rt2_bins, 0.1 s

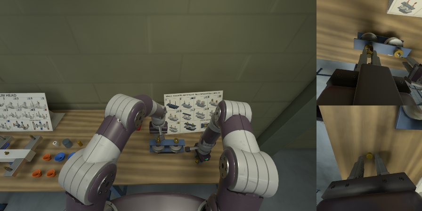R 372 -250 40, 0 0 -100, 98 22 0, 34. L 453 -8 162, 1 -1 -100, -1 -100 1, 16. Base. Camera 25 -3 835, 72 -1 -70, -1 -100 0

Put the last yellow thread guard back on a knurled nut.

0 128 128 128 128 128 128 163 128 128 128 128 128 128 254 128 128 128
